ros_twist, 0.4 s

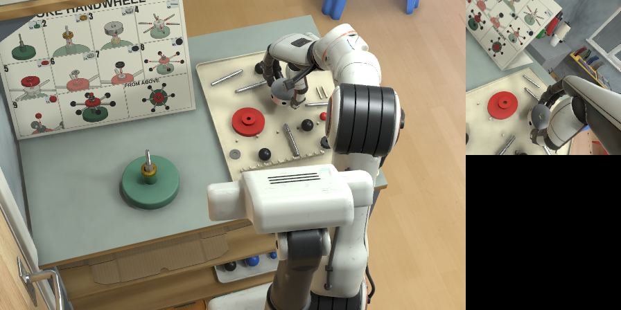R 629 -134 963, 0 0 -100, 97 26 0, 59, tips 22 22 177, 34 102 178, 9 103 178, -14 58 81, -30 58 74. Base. Camera -352 344 2333, 51 -19 -84, -30 -95 3

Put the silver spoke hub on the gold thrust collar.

twist: {linear: {x: -0.015, y: 0.037, z: 0.027}, angular: {x: 0.00, y: 0.00, z: 0.12}}
gripper: {position: 0.044}
thumb: {thumb_x: 0.000, thumb_y: 0.000, thumb_z: 0.000}
index: {index_x: 0.000, index_y: 0.000, index_z: 0.000}
middle: {middle_x: 0.000, middle_y: 0.000, middle_z: 0.000}
ring: {ring_x: 0.001, ring_y: 0.005, ring_z: -0.002}
little: {little_x: -0.002, little_y: 0.002, little_z: -0.002}
cmd_vel: {linear: {x: 0.000, y: 0.000}, angular: {z: 0.000}}
